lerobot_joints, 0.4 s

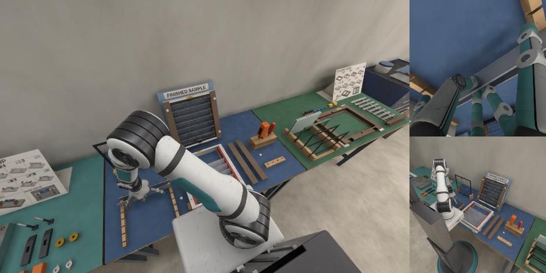R joints -46 45 111 -12 20 58, 421 345 66, 10 0 -99, 99 -1 10, 0, tips 0 -7 146, 97 -32 142, 5 6 150, -6 6 146, -97 -31 141. Torso joints 830. Base. Camera 13 159 922, 59 -26 -76, -40 -92 0
{"j1.pos": -45.8, "j2.pos": 44.9, "j3.pos": 110.8, "j4.pos": -12.5, "j5.pos": 20.4, "j6.pos": 58.2, "grip.pos": 0, "thumb_x.pos": 0.0, "thumb_y.pos": -7.0, "thumb_z.pos": 146.0, "index_x.pos": 97.0, "index_y.pos": -31.7, "index_z.pos": 141.8, "middle_x.pos": 4.6, "middle_y.pos": 5.7, "middle_z.pos": 149.6, "ring_x.pos": -6.4, "ring_y.pos": 6.2, "ring_z.pos": 146.3, "little_x.pos": -96.5, "little_y.pos": -31.4, "little_z.pos": 140.9, "t1.pos": 830.0, "forward.pos": 0.0, "left.pos": 0.0, "turn_left.pos": 0.0}

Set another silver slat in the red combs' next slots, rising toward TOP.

{"j1.pos": -40.8, "j2.pos": 39.5, "j3.pos": 112.7, "j4.pos": -3.2, "j5.pos": 26.3, "j6.pos": 44.6, "grip.pos": 7, "thumb_x.pos": 0.0, "thumb_y.pos": 13.7, "thumb_z.pos": 131.5, "index_x.pos": 93.9, "index_y.pos": -30.8, "index_z.pos": 142.7, "middle_x.pos": -10.4, "middle_y.pos": -15.3, "middle_z.pos": 133.6, "ring_x.pos": 6.2, "ring_y.pos": -7.8, "ring_z.pos": 133.4, "little_x.pos": -88.7, "little_y.pos": -28.6, "little_z.pos": 145.5, "t1.pos": 830.0, "forward.pos": 0.0, "left.pos": 0.0, "turn_left.pos": 0.0}
